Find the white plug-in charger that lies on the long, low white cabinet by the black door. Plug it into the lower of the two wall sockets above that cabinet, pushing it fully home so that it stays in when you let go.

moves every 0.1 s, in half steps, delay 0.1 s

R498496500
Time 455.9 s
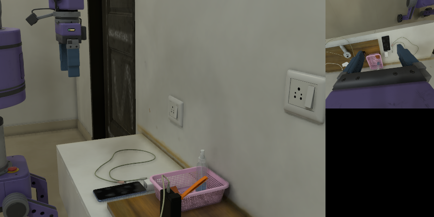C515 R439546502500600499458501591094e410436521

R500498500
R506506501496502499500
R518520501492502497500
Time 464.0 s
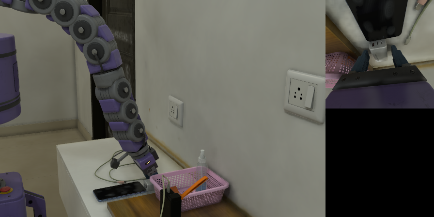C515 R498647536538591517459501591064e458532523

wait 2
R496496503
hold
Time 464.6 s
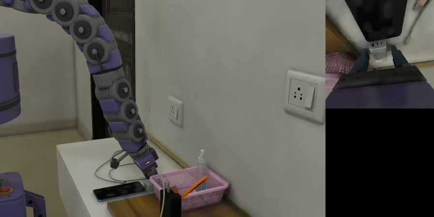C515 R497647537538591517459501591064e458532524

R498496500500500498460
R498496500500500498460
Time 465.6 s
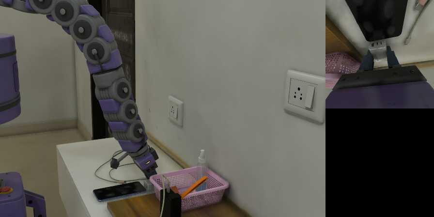C515 R497645536539591516459501591037e458530524

R499434508
R496430511
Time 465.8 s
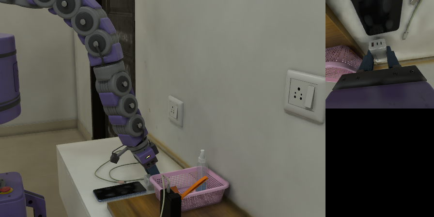C515 R498639537539591516459501591037e459523525

R496434515500500500500
R494448515
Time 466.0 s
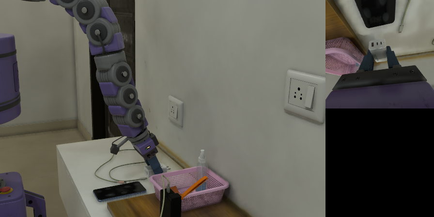C515 R498631538539590516459501591037e460516527

R497470508
hold
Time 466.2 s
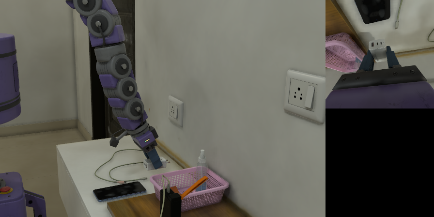C515 R498628539539591516459501591037e460512528

hold
hold
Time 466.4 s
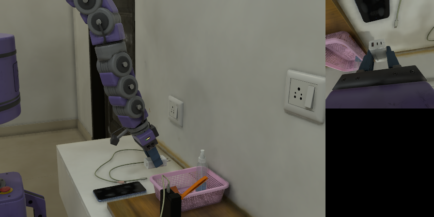C515 R498628539539591516459501591037e460512528

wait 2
R498494500
hold
R498496500
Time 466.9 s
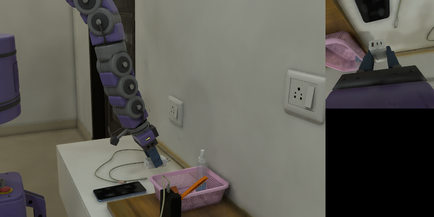C515 R498628539539591516459501591037e460512528

hold
hold
R494480525
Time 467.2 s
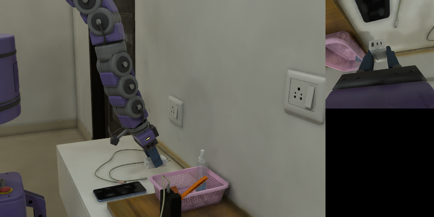C515 R498628539539591516459501591037e460512528

R488464552
R483452573
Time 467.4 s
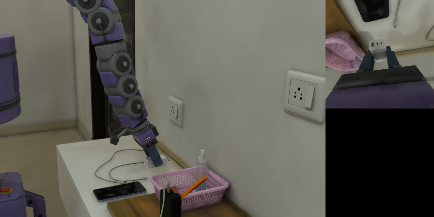C515 R497625543539590516460501591037e461508533

R484446581
R485444587
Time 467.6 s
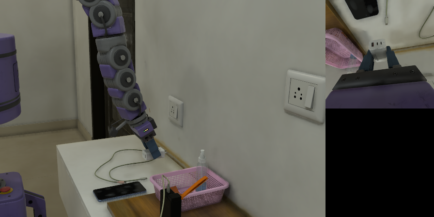C515 R496620550540590516460501592037e460502540

R481448590
R485446587
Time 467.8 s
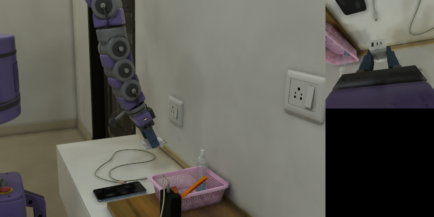C515 R494615560539591516460501592037e460497549

R481446588
R479446588
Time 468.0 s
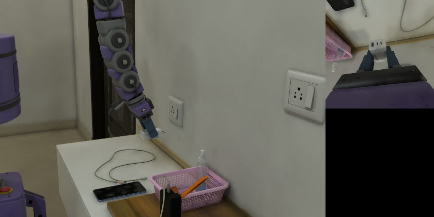C515 R492610569539591516460501592037e458492558

R486446585502498500500
R503464564
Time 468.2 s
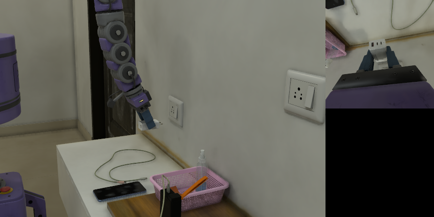C515 R490604578539591516460501591037e456486566

R518482538
R515490516
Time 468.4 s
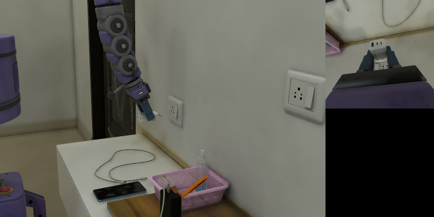C515 R491601584539591517459501591037e456485569

R507492505
hold
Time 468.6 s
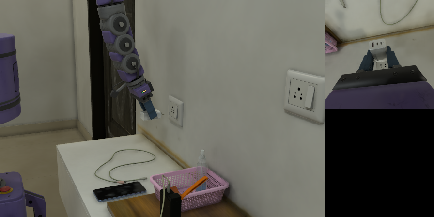C515 R492601585539591517459501591037e456485570

hold
hold
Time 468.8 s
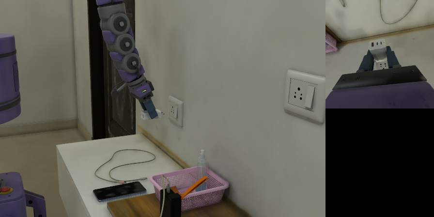C515 R493600585539591517459501591037e456485570

hold
R511496504
R522496511
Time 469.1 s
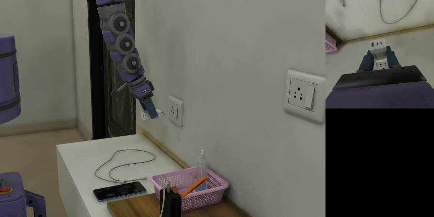C515 R494600586539591517459501591037e457485569

R526496514
R522496509
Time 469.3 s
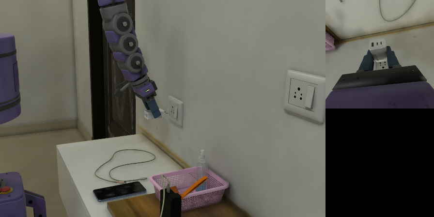C515 R497600587539591517459500591037e458485570

R515496506
R511496504
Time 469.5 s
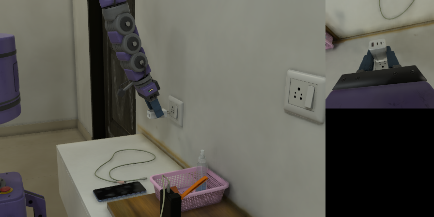C515 R499600588539591517459500591037e458486570

hold
hold
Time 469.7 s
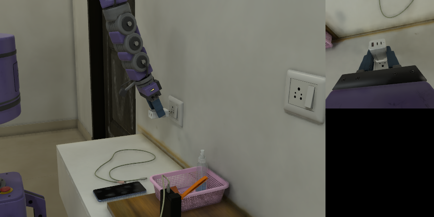C515 R500600588539591517459501591037e458486570

hold
R500498500
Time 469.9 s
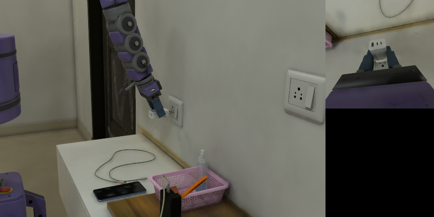C515 R500600588539591517459501591037e458486570

R504498501
R507498503
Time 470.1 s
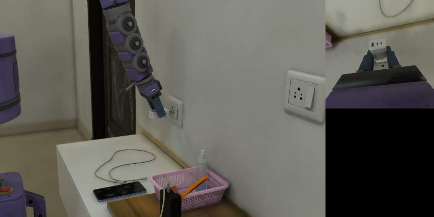C515 R500600589539591517459501591037e458486570

R507496505
R507496505
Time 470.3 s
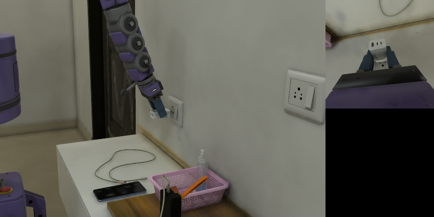C515 R501601589539591517459501591037e458487570

R507496505
R505496503
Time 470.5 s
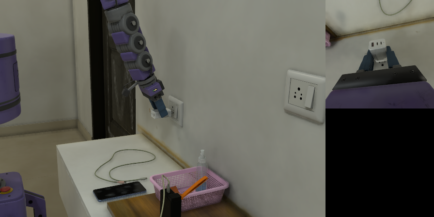C515 R502600589539591517459501591037e459487571

hold
R500496502500500500500
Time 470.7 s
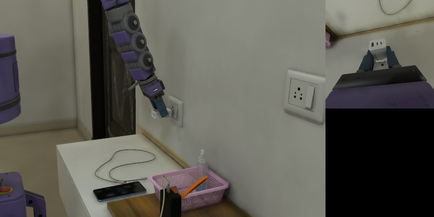C515 R502600590539591517459501591037e459487571

hold
hold
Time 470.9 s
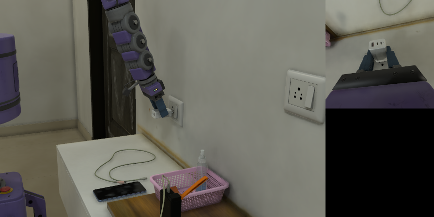C515 R502600590538591516459501591037e459487572

R507498503
R513498506
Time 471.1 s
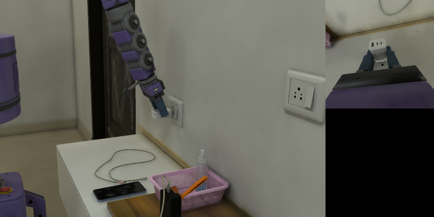C515 R503600590538591516459501591037e459487572

R515498508
R515498508
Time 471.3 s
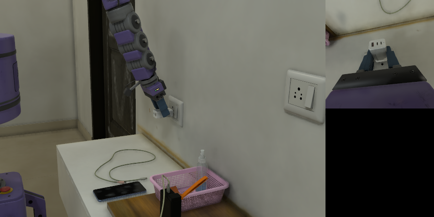C515 R504600590538591516459501591037e460487572

R518498510
R520498511
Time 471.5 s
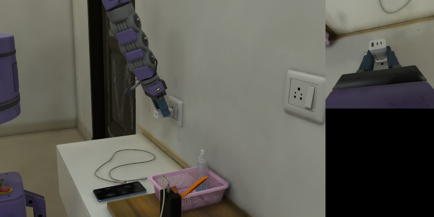C515 R505600590538591516459501591037e460487573

R518498510
R513498508
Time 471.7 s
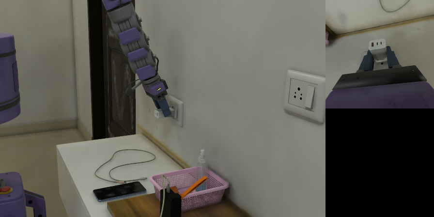C515 R505600591538591516459501591037e460488573

R505496505
R498496500
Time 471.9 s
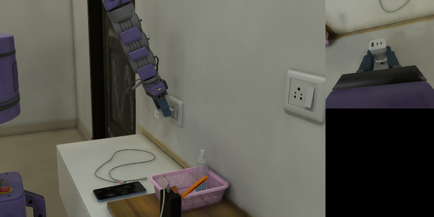C515 R505600591538591516459501591037e460487573

R496498499
Re492504503
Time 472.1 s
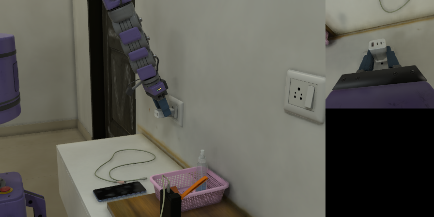C515 R505600591538591516459501591037e460487573

Re493504505
Re493504509
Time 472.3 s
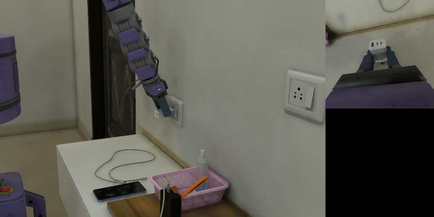C515 R505600591538591516459501591037e460488572

R496496501e496502511
Re502500502
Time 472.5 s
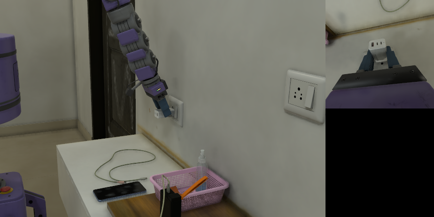C515 R505600591538591516459501591037e459488572

Re501502510
Re499502508
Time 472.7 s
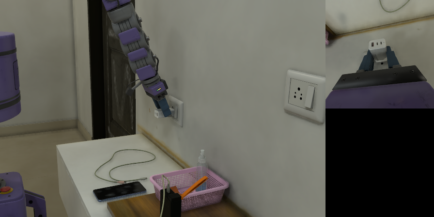C515 R505600591538591517458501591037e459488572

Re500500514
hold
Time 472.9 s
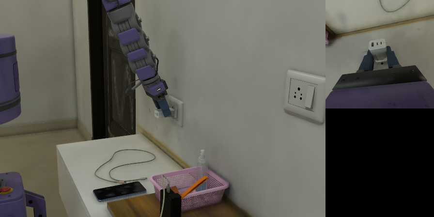C515 R505600591538591516459501591037e459488572

hold
R496498501500500500529
hold
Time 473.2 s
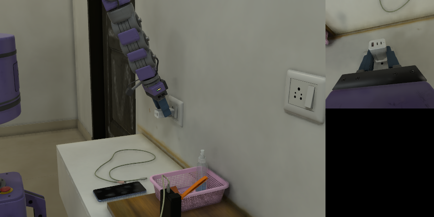C515 R505600591538591516459501591037e459488572

hold
hold
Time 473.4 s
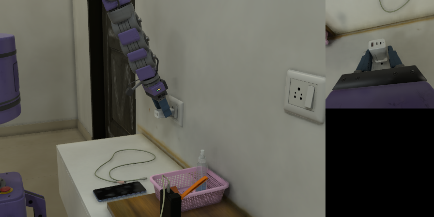C515 R505600591538591516459501591055e460488572

hold
hold
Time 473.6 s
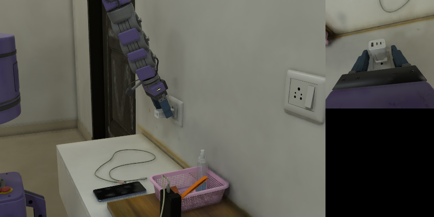C515 R505600591538591516459501591066e459488572

hold
hold
R487484492
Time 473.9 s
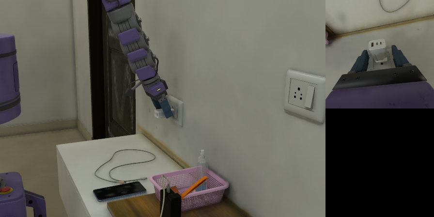C515 R505600591538591516459501591066e460488572

R476474487
R468470489
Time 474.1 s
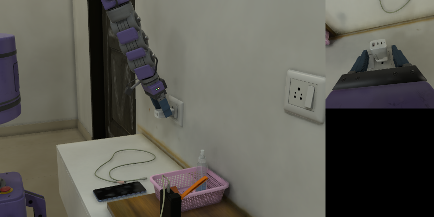C515 R503598589538591517459501591066e457485569

R466476487
R465476485
